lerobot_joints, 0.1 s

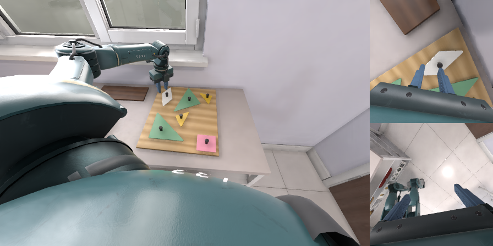R joints 50 92 -20 125 -71 113 -142, 287 -385 310, 0 0 -100, 0 -100 0, 110. L joints 78 67 -90 71 -99 78 -96, 483 539 84, 2 13 -99, 98 -19 -1, 32. Torso joints 343. Base. Head 40 50. Camera 88 49 527, 49 41 -77, 64 -77 0
{"right_j1.pos": 49.6, "right_j2.pos": 91.6, "right_j3.pos": -20.0, "right_j4.pos": 125.2, "right_j5.pos": -71.0, "right_j6.pos": 113.1, "right_j7.pos": -141.9, "right_grip.pos": 100, "left_j1.pos": 78.4, "left_j2.pos": 67.4, "left_j3.pos": -89.9, "left_j4.pos": 70.6, "left_j5.pos": -98.6, "left_j6.pos": 78.0, "left_j7.pos": -95.9, "left_grip.pos": 29, "t1.pos": 343.3, "forward.pos": 0.0, "left.pos": 0.0, "turn_left.pos": 0.0, "pan.pos": 39.9, "tilt.pos": 50.0}

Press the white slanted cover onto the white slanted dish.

{"right_j1.pos": 49.6, "right_j2.pos": 91.6, "right_j3.pos": -20.0, "right_j4.pos": 125.2, "right_j5.pos": -71.0, "right_j6.pos": 113.1, "right_j7.pos": -141.8, "right_grip.pos": 100, "left_j1.pos": 77.2, "left_j2.pos": 63.6, "left_j3.pos": -90.0, "left_j4.pos": 65.4, "left_j5.pos": -98.7, "left_j6.pos": 76.4, "left_j7.pos": -96.7, "left_grip.pos": 29, "t1.pos": 343.2, "forward.pos": -0.1, "left.pos": 0.1, "turn_left.pos": 0.0, "pan.pos": 39.9, "tilt.pos": 50.0}
